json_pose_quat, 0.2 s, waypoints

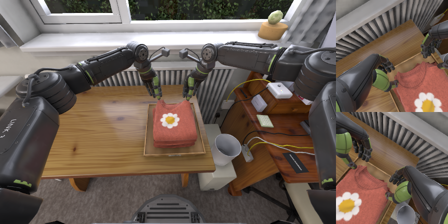R 565 -91 96, -47 21 -85, 88 14 -45, 32, tips 15 23 125, 21 70 125, 4 71 125, -12 71 122, -28 73 109. L 576 43 91, -48 -26 -84, -87 2 49, 32, tips 15 -23 124, 21 -70 125, 4 -71 125, -13 -71 122, -27 -73 109. Base. Head 0 49. Camera 102 0 514, 66 0 -75, 0 -100 0
{"right": {"position": [0.565, -0.091, 0.096], "rotation": [0.256, -0.649, -0.711, 0.085], "gripper": 0.032, "thumb": [0.015, 0.023, 0.125], "index": [0.021, 0.070, 0.125], "middle": [0.004, 0.071, 0.125], "ring": [-0.012, 0.071, 0.122], "little": [-0.028, 0.073, 0.109]}, "left": {"position": [0.576, 0.043, 0.091], "rotation": [0.273, 0.694, -0.661, -0.086], "gripper": 0.032, "thumb": [0.015, -0.023, 0.124], "index": [0.021, -0.070, 0.125], "middle": [0.004, -0.071, 0.125], "ring": [-0.013, -0.071, 0.122], "little": [-0.027, -0.073, 0.109]}, "base": [0.000, 0.000, 0.000], "head": [-0.002, 0.851]}

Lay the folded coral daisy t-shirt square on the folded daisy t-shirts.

{"right": {"position": [0.574, -0.092, 0.095], "rotation": [0.241, -0.649, -0.718, 0.068], "thumb": [0.015, 0.023, 0.124], "index": [0.021, 0.071, 0.125], "middle": [0.004, 0.071, 0.126], "ring": [-0.012, 0.070, 0.122]}, "left": {"position": [0.585, 0.044, 0.090], "rotation": [0.254, 0.696, -0.669, -0.067], "gripper": 0.033, "thumb": [0.015, -0.023, 0.125], "index": [0.021, -0.071, 0.125], "ring": [-0.013, -0.070, 0.122], "little": [-0.028, -0.073, 0.109]}}
